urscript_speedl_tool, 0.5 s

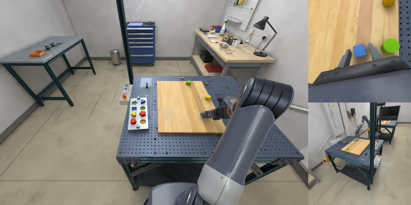R 369 636 568, -21 75 63, 95 0 31, 55. Base. Head 0 43. Camera 691, 0 68 73, 100 0 0

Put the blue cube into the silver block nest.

speedl(in_tool([0.001, 0.001, 0.000, 0.00, 0.00, 0.00]), a=5)
rq_move(252)
set_base([0.000, 0.000, 0.000])
set_head([0.00, 0.00])
